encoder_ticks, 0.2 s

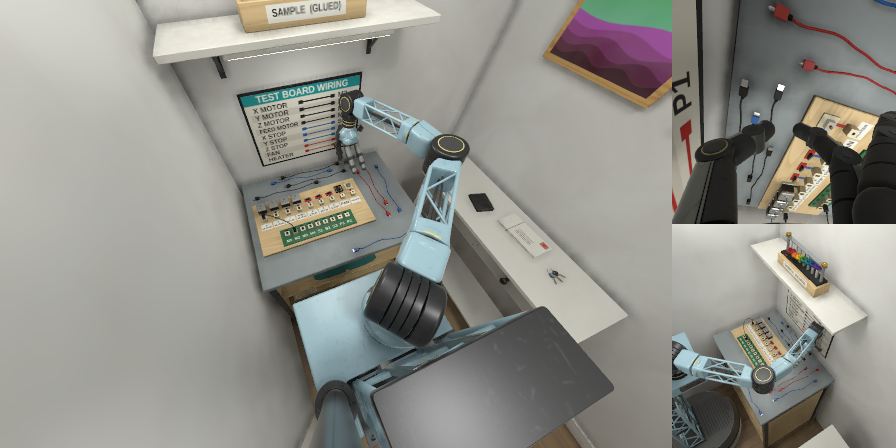R joints 51 90 88 73 -81 89 -173, 830 -192 109, -7 14 -99, -96 -26 3, 23, tips 0 -24 175, 30 122 159, 0 22 178, -30 122 159. Torso joints 613. Base. Camera 5 177 900, 50 -20 -84, -37 -93 0
2631,3074,3047,2882,1130,3056,75,23,0,-24,175,30,122,159,0,22,178,-30,122,159,613,0,0,2048

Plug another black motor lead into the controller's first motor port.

2629,3074,3045,2877,1129,3056,78,24,0,-25,176,30,125,157,0,23,178,-30,125,157,613,0,0,2048
